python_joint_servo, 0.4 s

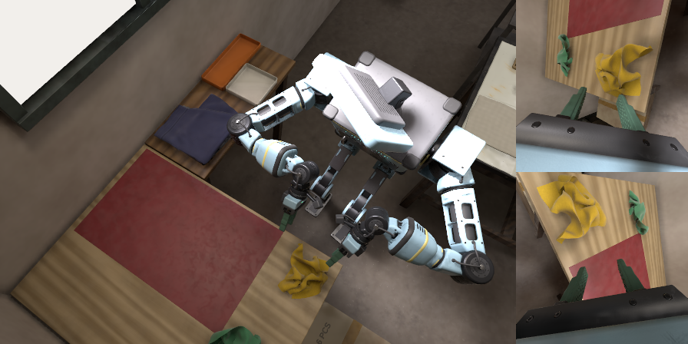R joints 103 31 -74 124 42 -91 -9, 523 -62 152, 65 17 -74, 75 0 66, 54. L joints 106 45 -78 130 46 -82 -11, 520 133 151, 65 -17 -74, -75 1 -67, 55. Torso joints 382. Base. Camera 882 102 1364, -34 -27 -90, -63 78 0
right.servo_j([1.794, 0.538, -1.296, 2.163, 0.732, -1.583, -0.155])
right.gripper.move(0.054)
left.servo_j([1.859, 0.789, -1.360, 2.265, 0.801, -1.427, -0.187])
left.gripper.move(0.055)
torso.move(0.382)
base.move(0.000, 0.000, 0.000)

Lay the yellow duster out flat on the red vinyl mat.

right.servo_j([1.793, 0.539, -1.296, 2.162, 0.732, -1.581, -0.156])
left.servo_j([1.859, 0.787, -1.361, 2.262, 0.801, -1.427, -0.188])
base.move(-0.016, -0.009, 0.104)
